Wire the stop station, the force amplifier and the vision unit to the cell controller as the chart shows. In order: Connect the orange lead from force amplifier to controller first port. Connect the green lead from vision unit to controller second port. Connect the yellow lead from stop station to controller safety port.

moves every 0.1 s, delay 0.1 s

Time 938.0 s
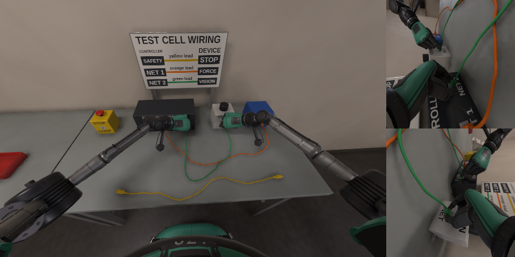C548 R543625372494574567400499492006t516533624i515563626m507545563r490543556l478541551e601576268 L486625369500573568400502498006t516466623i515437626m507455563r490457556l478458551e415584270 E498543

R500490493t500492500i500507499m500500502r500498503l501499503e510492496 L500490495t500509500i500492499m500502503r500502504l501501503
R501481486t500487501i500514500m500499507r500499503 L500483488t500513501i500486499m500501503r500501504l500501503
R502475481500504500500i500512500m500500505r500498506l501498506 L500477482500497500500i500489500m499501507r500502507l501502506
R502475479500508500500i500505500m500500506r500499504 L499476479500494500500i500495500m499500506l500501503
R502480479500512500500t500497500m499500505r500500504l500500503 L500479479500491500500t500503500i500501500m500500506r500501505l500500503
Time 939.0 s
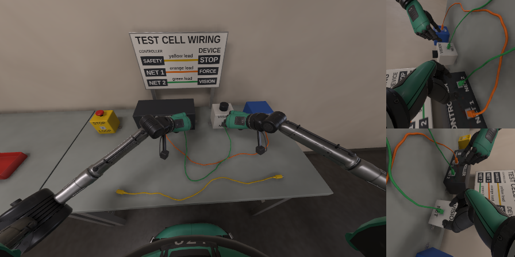C548 R546611358514574566402499522026t515519624i515575625m506544574r490541565l478539559e613568257 L485612354483574565404501473026t515481624i515425625m506457574r490460566l478460558e411588261 E498543

R503491486500519500500r500499501l501500500 L497491485500483501500
R503492487500518500500 L498492486500485501500l500501501
R503493490500514500500 L498494488500487501500
R502495492500511500500 L499495491500491501500
L499498495500495501500
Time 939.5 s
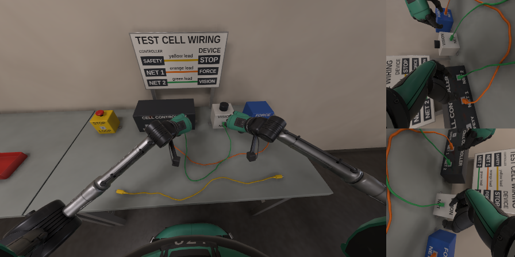C548 R548608351532574559412499548026t515518624i515575625m506544574r490540566l479539559e613572252 L482608347466573559414501449026t515481624i515425625m506457574r490460566l478461560e416594256 E498543

R500499498
hold
hold
B499503500
B498511500
B495524500
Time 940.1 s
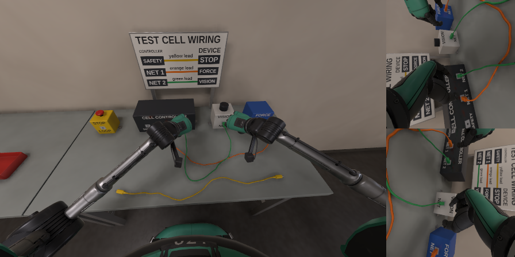C548 R548607350534574558414499551026t515518624i515575625m506544574r490540566l479539559e612573251 L482608346464573558415500447026t515481624i515425625m506457574r490460566l478461560e417595255 E498543

B493536501
B490544501
R496498499500501499500 B490547501
B490547501
B491542501
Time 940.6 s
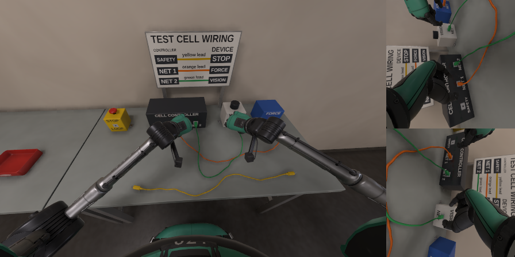C548 R549607350534574558414499551026t515518624i515575625m506544574r490540566l479539559e613574251 L483608346464573558415500447026t515481624i515425625m506457574r490460566l478461560e418595256 E498543

B493533501
B495521501
hold
hold
hold
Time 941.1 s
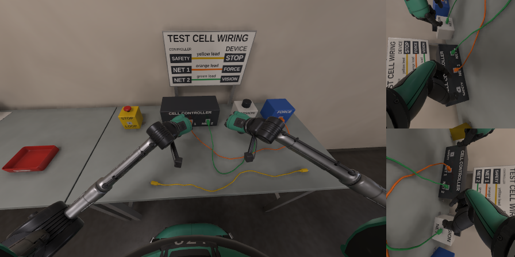C548 R549607351535574558415500552026t515518624i515575625m506544574r490540566l479539559e614574252 L483608346464573558415501447026t515481624i515425625m506457574r490460566l478461560e419595256 E498543

hold
hold
hold
hold
hold
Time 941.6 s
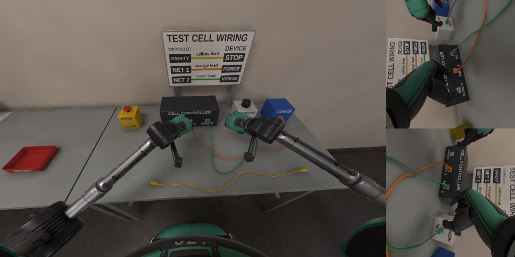C548 R549607351535574558415499552026t515518624i515575625m506544574r490540566l479539559e613574252 L482608346464573558415500447026t515481624i515425625m506457574r490460566l478461560e418595256 E498543

hold
hold
R510501494500505500500 L496501493500496500500
R523503487500510500500 L493504486500492500500
R536506480500515500500 L491506478500487500500
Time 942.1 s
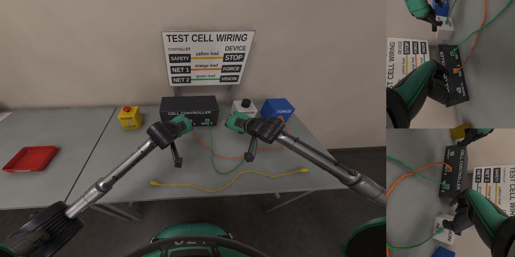C548 R550608350536574557416499554026t515518624i515575625m506544574r490540566l479539559e613574250 L482608346463573557416500445026t515481624i515425625m506457574r490460566l478461560e418595255 E498543

R543507477500518499500 L490507474500485501500
R547508476500520499500 L488508471500483501500
R548508475500520499500 L486508470500482501500
R549508475500521499500 L486508470500481501500
R550508475500521499500 L486508470500481501500
